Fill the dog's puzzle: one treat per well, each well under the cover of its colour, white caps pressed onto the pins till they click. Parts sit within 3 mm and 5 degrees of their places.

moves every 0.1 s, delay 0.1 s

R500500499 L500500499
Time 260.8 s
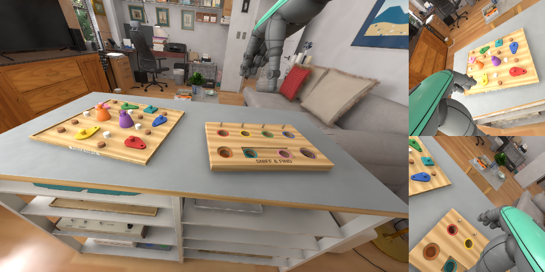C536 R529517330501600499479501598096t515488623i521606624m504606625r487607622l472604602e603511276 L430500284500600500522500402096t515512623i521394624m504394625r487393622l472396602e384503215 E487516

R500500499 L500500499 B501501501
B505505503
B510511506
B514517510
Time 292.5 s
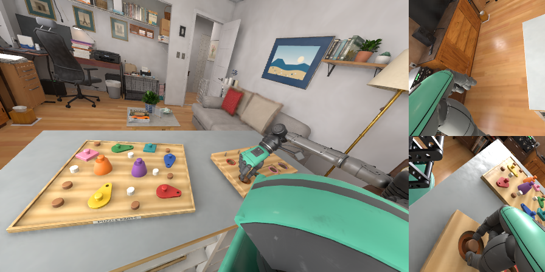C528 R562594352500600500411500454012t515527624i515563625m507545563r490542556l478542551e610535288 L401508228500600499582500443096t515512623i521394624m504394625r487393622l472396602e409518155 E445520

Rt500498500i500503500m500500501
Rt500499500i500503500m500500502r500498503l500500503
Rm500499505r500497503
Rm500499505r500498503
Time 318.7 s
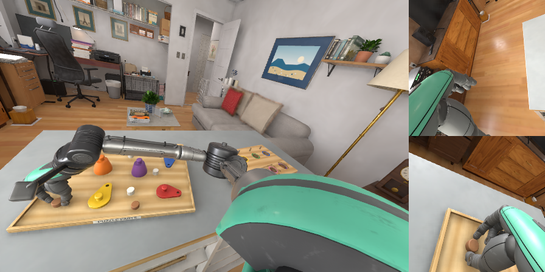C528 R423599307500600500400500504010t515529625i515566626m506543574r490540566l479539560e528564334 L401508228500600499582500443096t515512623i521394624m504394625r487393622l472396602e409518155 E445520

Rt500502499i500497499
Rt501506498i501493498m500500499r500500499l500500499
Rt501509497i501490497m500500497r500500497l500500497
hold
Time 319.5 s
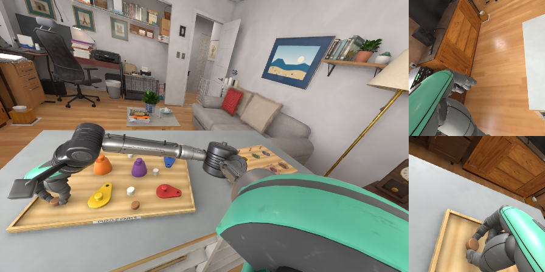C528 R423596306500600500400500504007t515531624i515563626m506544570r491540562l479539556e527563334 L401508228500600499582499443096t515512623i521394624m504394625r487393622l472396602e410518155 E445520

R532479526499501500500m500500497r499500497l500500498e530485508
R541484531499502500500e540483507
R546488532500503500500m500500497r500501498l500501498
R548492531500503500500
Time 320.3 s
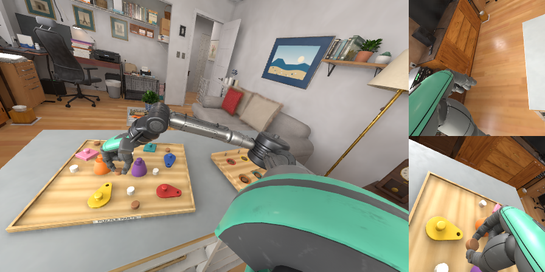C528 R455585329500600500401499511007t515531624i515563626m506544564r490541557l479541552e565547335 L402507228500600499582499443096t515512623i521394624m504394625r487393622l472396602e410518155 E445520

R552497526500503500500m500500499r500502499
R553497525500503499500
R554498524500503499500
R554498524e528479471
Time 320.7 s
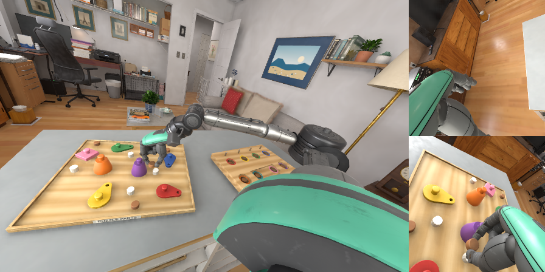C528 R476583340500600500401500515008t515531624i515563626m506545563r490543556l478542551e585531323 L402507228500600499582499443096t515512623i521394624m504394625r487393622l472396602e410518155 E445520

R554498523499503500500
R554499522499503500500
R555500522500503499500
R555500521500503499500
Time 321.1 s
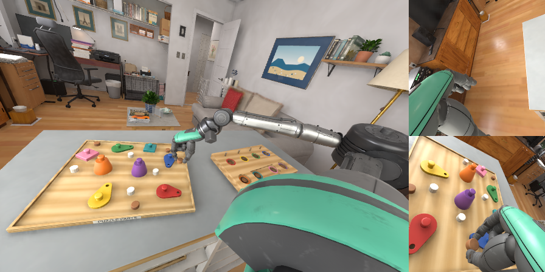C528 R495583349499600500402499519007t515531624i515563626m506545562r490543556l478542551e598522308 L401508228500600499582499443096t515512623i521394624m504394625r487393622l472396602e409518155 E445520

R555500520500503499500
R555500519500502499500
R556500518500502499500
R556501517500503500500
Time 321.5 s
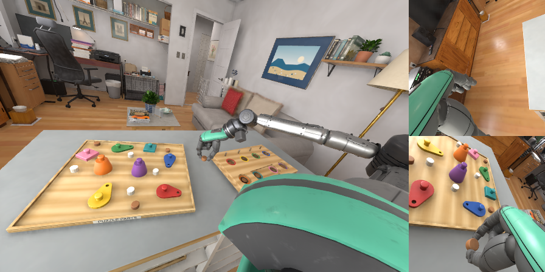C528 R517582358500600500403500524007t515531624i515563626m506545562r490543556l478542551e605522296 L401508228500600499582499443096t515512623i521394624m504394625r487393622l472396602e410518155 E445520

R556502517500503500500
R556502516500503499500
R556502515500503499500
R556502514500503499500
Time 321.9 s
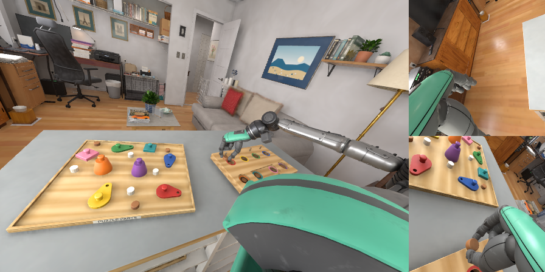C528 R543583367499600500404499528007t515531624i515563626m506545562r490543556l478542551e609524288 L401508228500600499582499443096t515512623i521394624m504394625r487393622l472396602e409518155 E445520

R557502514500503499500
R557503513500503500500
R557504511500503500500
R557505510500503499500
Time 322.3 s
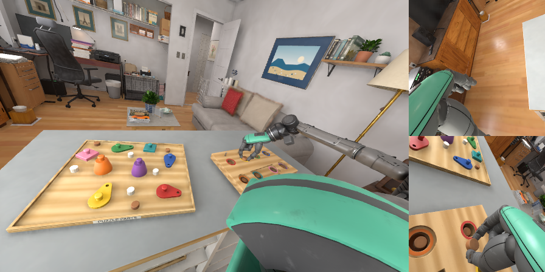C528 R564583372500600500405500532007t515531624i515563626m506545562r490543556l478542551e610528286 L401508228500600499582500443096t515512623i521394624m504394625r487393622l472396602e410518155 E445520

R557505508500503499500
R556506507500503499500
R553508505500503499500
R548510503
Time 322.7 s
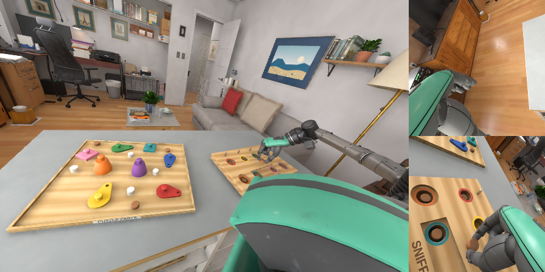C528 R587585376499600500407499536007t515531624i515563626m506545562r490543556l478542551e610531287 L401508228500600499582500443096t515512623i521394624m504394625r487393622l472396602e409518155 E445520

R537510501500501500500
R524510500
R512508499500501499500
R505505499
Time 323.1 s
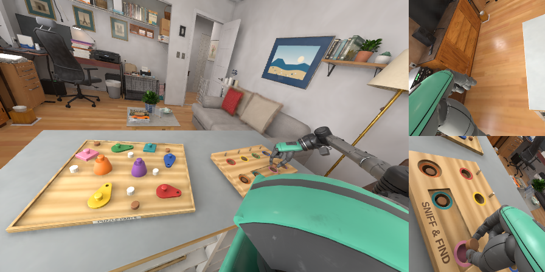C528 R606589378499600500408499538007t515531624i515563626m506545562r490543556l478542551e609535291 L401508228500600499582500443096t515512623i521394624m504394625r487393622l472396602e409518155 E445520

hold
hold
hold
hold
R502505500
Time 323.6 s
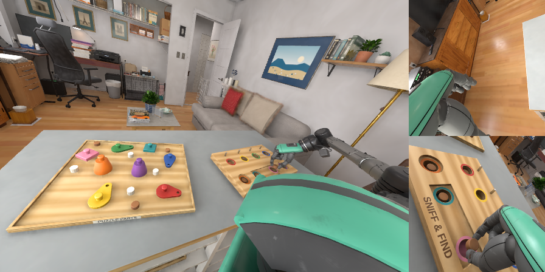C528 R607590378500600500408500539007t515531624i515563626m506545562r490543556l478542551e609535291 L401508228500600499582500443096t515512623i521394624m504394625r487393622l472396602e409518155 E445520

R502510500
R502510501
R501507500
hold
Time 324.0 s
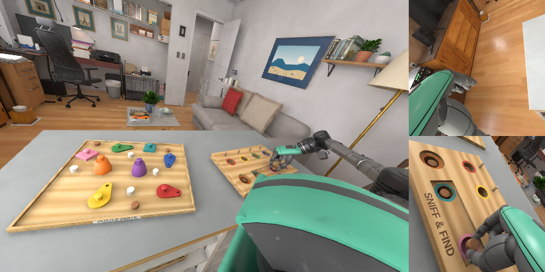C528 R607593378500600500408500539007t515531624i515563626m506545562r490543556l478542551e609536292 L401508228500600499582500443096t515512623i521394624m504394625r487393622l472396602e409518155 E445520

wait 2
R501501500
Rt500507498i501493498
Rt500502499i500498499
Rt500499500i500501500
Rt500499500i500501500
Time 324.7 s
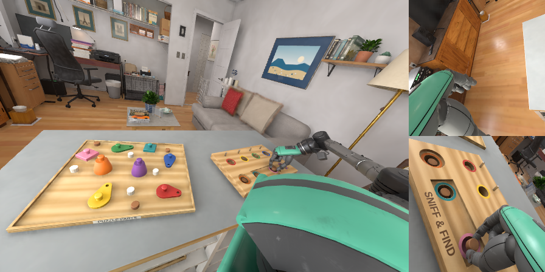C528 R607594378500600500408500539009t515531624i515564626m506545562r490543556l478542551e609536292 L401508228500600499582500443096t515512623i521394624m504394625r487393622l472396602e409518155 E445520

Rt500498500i500502500
Rt500498500i500502500
Rt500496500i500504500m500500502r500499501l500499501
Ri500503500r500499502l500498504
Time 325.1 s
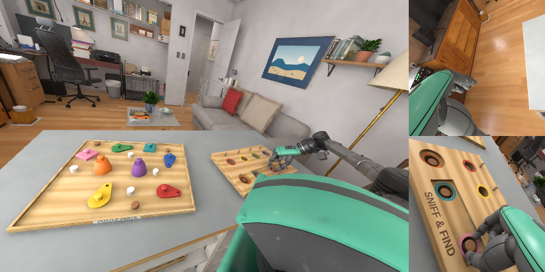C528 R607594378500600500408500539012t515528624i515566626m506545562r490543556l478542551e609536292 L401508228500600499582500443096t515512623i521394624m504394625r487393622l472396602e409518155 E445520

Ri500501500m500498507r500498506l500499503
Rm500498508r500499504l501499505
R501499499m500499507r500499507
R501491499m500501504r500499505l501499504
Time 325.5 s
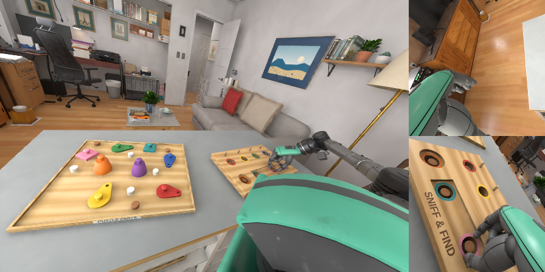C528 R607594378500600500408500539015t515526624i515568626m506543569r490541561l478540555e609536292 L401508228500600499582500443096t515512623i521394624m504394625r487393622l472396602e409518155 E445520

R498484499m500500502r500499503
R482483500500498500500m500500502r500500502l500500502
R464487501500496500500m500500502r500500501e499488500
R451492502500494500500e498489503
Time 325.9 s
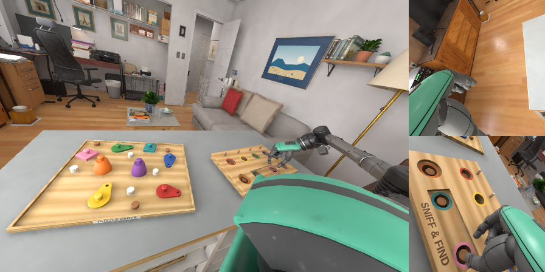C528 R602588378500600500407500537015t515526624i515568626m506543573r490540566l479539559e609534291 L401508228500600499582500443096t515512623i521394624m504394625r487393622l472396602e409518155 E445520

R445495502500492501500m500501501e497493507
R443497502500491501500
R443498501500491501500
R443498501500491500500
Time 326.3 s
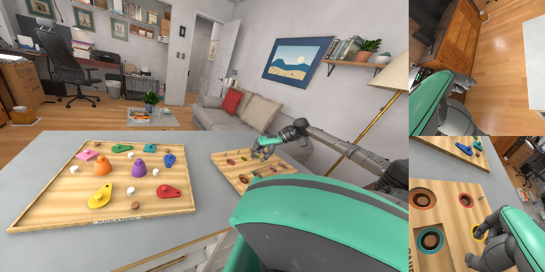C528 R582586379500600500404500528015t515526624i515568626m506543574r490540566l479539559e609531292 L401508228500600499582500443096t515512623i521394624m504394625r487393622l472396602e410518155 E445520

R442498501500490500500
R442499501500490501500
R443500501500490501500
R443500502501491501500
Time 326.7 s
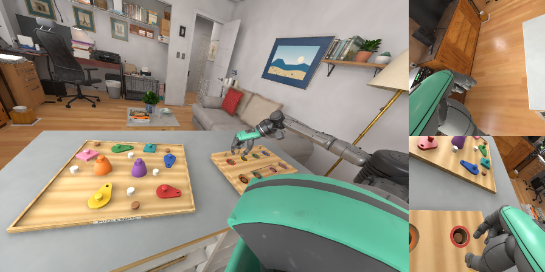C528 R557585379500600499401500514015t515526624i515568626m506544574r490540566l479539559e606531298 L401508228500600499582499443096t515512623i521394624m504394625r487393622l472396602e410518155 E445520

R443500502501491501500
R443501501500490500500
R443501501500490500500
R443502501500491501500
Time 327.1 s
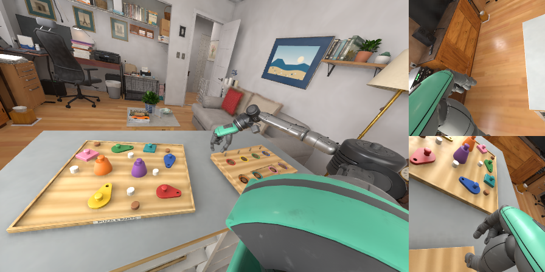C528 R530585380501600499400501498015t515526624i515568626m506544574r490540566l479539559e599532309 L401508228500600499582500443096t515512623i521394624m504394625r487393622l472396602e409518155 E445520

R443502501500491501500
R443502501500490500500
R443503501501490500500
R443504501501491501500
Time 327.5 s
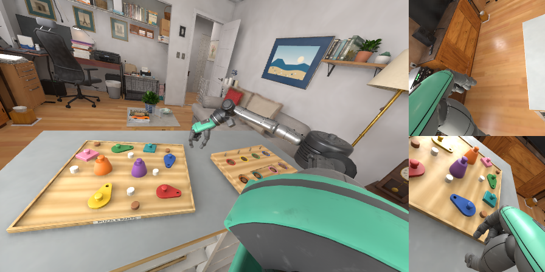C528 R505586381501600499401500484015t515526624i515568626m506544574r490540566l479539559e587536323 L401508228500600499582500443096t515512623i521394624m504394625r487393622l472396602e409518155 E445520

R445505501501491501500
R450507501501493500500
R458508500501494500500
R471509500
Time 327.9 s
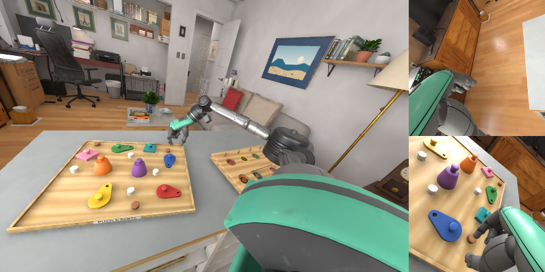C528 R485588382500600500404500473015t515526624i515568626m506544574r490540566l479539559e570541333 L401508228500600499582500443096t515512623i521394624m504394625r487393622l472396602e410518155 E445520

R484508500500498501500
R494505499
hold
R501501499
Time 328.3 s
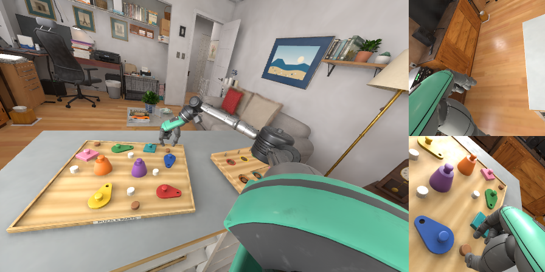C528 R476591382500600499405500470015t515526624i515568626m506544574r490540566l479539559e563544336 L401508228500600499582500443096t515512623i521394624m504394625r487393622l472396602e409518154 E445520

hold
R501502499
R501509500
R501517501501500500500
R501519501
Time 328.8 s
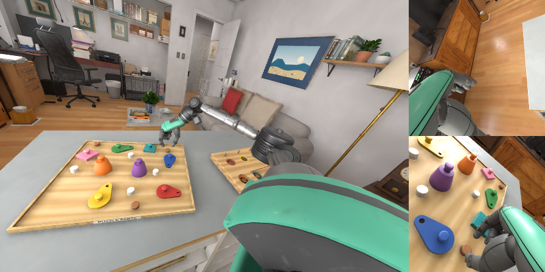C528 R476592382500600499405500470015t515526624i515568626m506544574r490540566l479539559e563544336 L401508228500600499582500443096t515512623i521394624m504394625r487393622l472396602e410518155 E445520

R501515501
R501508500
R501503499
hold
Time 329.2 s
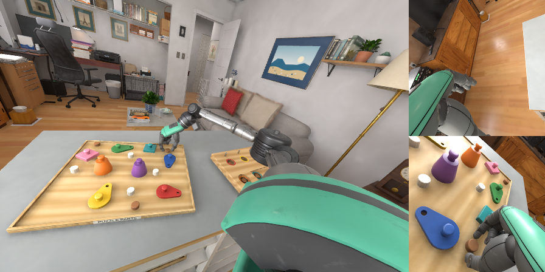C528 R476599383500600500405500470015t515526624i515568626m506544574r490540566l479539559e562546336 L401508228500600499582499443096t515512623i521394624m504394625r487393622l472396602e410518154 E445520

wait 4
R501499498
hold
hold
hold
Rt500505500i500494500
hold
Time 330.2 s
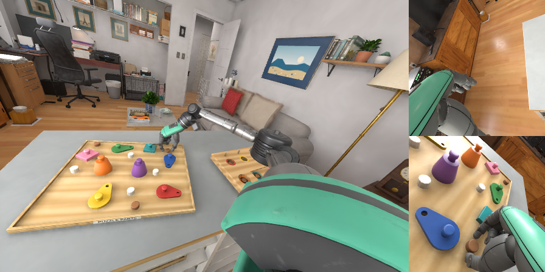C528 R476599382500600500405500470015t515526624i515568626m506544574r490540566l479539559e562546336 L401508228500600499582500443096t515512623i521394624m504394625r487393622l472396602e409518155 E445520

Rt500505500i500493500
Rt501500500i500497500
Rt501504499i501494498m500500499r500500499
Rt501509497i502490496m500500497r500500497l500500497
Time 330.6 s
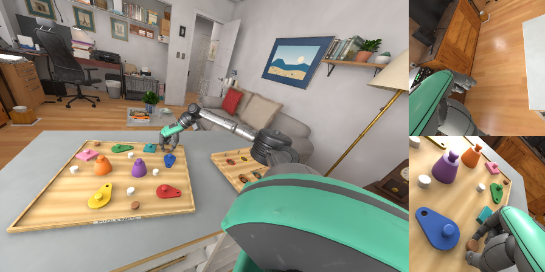C528 R476599382500600500405500470010t515529625i515563626m506544574r490540566l479539559e562546336 L401508228500600499582500443096t515512623i521394624m504394625r487393622l472396602e409518155 E445520

R501496499t500510497i501491497l501500497
R501487499t500510498m500500497r500500497
R509478499500502500500i501492498m500500497r500500497l501501498
R522473500500505500500m500500497l501500498
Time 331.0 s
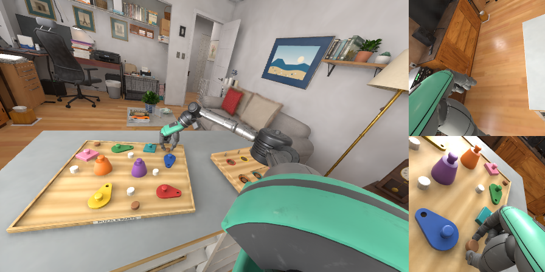C528 R476597382500600500405500470008t515530624i515562625m507544572r490540563l479539557e562545336 L401508228500600499582499443096t515512623i521394624m504394625r487393622l472396602e409518154 E445520

R537475500500508500500m500500497r500500497l500500498
R546480501500510500500m500500497r500500497l500500498
R552487501499513500500
R553492502499514500500m500500497r500501497l500501498
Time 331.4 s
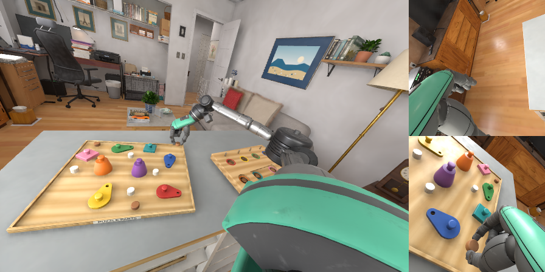C528 R487587383500600501402500478008t515530625i515562625m507544568r490540560l479540555e574540331 L401508228500600499582499443096t515512623i521394624m504394625r487393622l472396602e410518155 E445520

R553494502500515500500e530493480
R553495502500515500500m500500497l500501498e527494478
R554497502500515501500
R554499501499515500500m500501498r499501499l500501499
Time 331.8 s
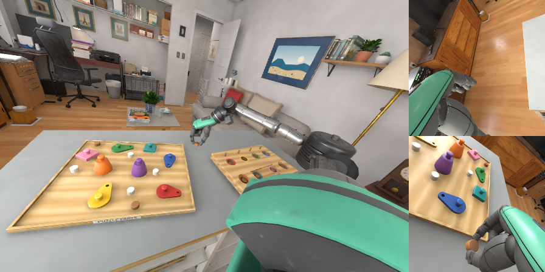C528 R511583384500600501400500501008t515530625i515562625m507544565r490541557l479541552e590535320 L401508228500600499582499443096t515512623i521394624m504394625r487393622l472396602e409518155 E445520

R554499501499515500500
R553500502500514500500
R553502502500514499500r500502499
R553503502500515499500
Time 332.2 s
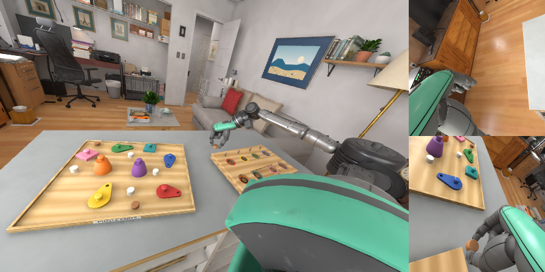C528 R533583385499600500403499523009t515530625i515562625m507545563r490542556l478542551e600531308 L401508228500600499582499443096t515512623i521394624m504394625r487393622l472396602e409518155 E445520

R554504502500515500500
R554506502500515500500
R550508501500513500500
R545511501500511500500
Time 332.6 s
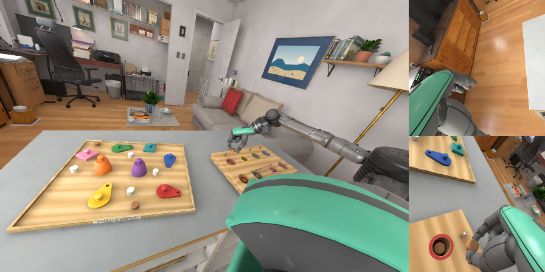C528 R553584386500600500409500541009t515530625i515562625m507545563r490543556l478542551e606529298 L401508228500600499582499443096t515512623i521394624m504394625r487393622l472396602e409518155 E445520

R535513501500507500500
R522514501500504499500
R511511500
hold
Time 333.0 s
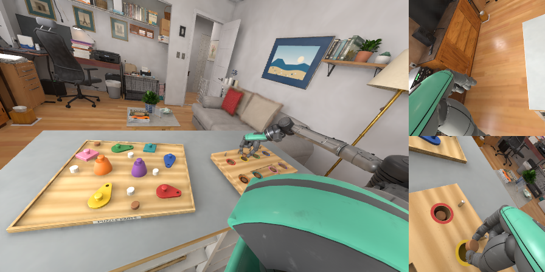C528 R570589387500600500416500553009t515530625i515562625m507545563r490543556l478542551e608531294 L401508228500600499582500443096t515512623i521394624m504394625r487393622l472396602e409518155 E445520

R501501499500500500500
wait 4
R501501500
hold
hold
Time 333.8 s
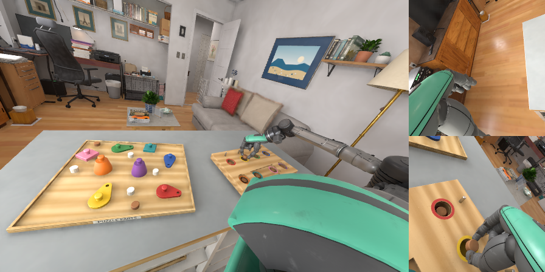C528 R571590387500600500416500554009t515530625i515562625m507545563r490543556l478542551e608531294 L401508228500600499582500443096t515512623i521394624m504394625r487393622l472396602e409518155 E445520

hold
R500503499
R501506499
R501506499
hold
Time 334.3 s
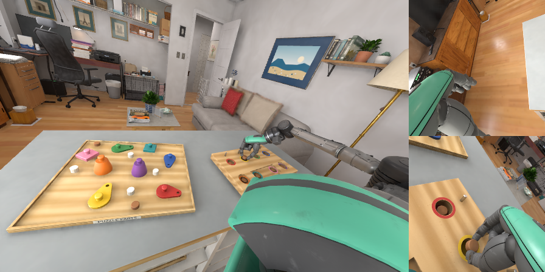C528 R571591387500600500416500554009t515530625i515562625m507545563r490543556l478542551e608531294 L401508228500600499582500443096t515512623i521394624m504394625r487393622l472396602e409518155 E445520

hold
R501501499
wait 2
Rt501507498i501493498
Rt500502499i500498499
Rt500499500i500501500
Rt500499500i500501500
Rt500498500i500502500
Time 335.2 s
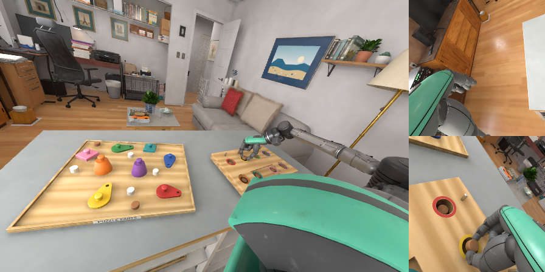C528 R571592387500600500416500554011t515528625i515564626m507545563r490543556l478542551e608531294 L401508228500600499582500443096t515512623i521394624m504394625r487393622l472396602e409518155 E445520

Rt500498500i500502500
Rt500496500i500504500
Rt500498500m500499503r500498502l500499502
Rm500499507r500499504l501498503
Rm500498508r500498507l501498505
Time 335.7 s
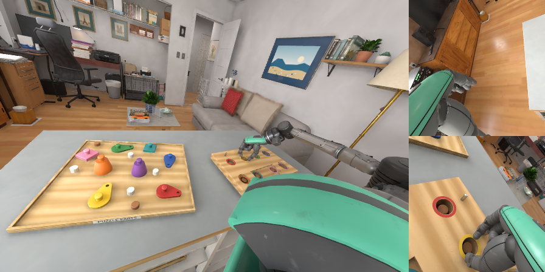C528 R571592387500600500416500554015t514526624i515567626m507545563r490543556l478542551e608531294 L401508228500600499582500443096t515512623i521394624m504394625r487393622l472396602e409518155 E445520

R500499500m499500506l500499503
R500491500m499500505r500500504
R498483499m500500502r500500502l500500502
R484480497m500500502r500500502
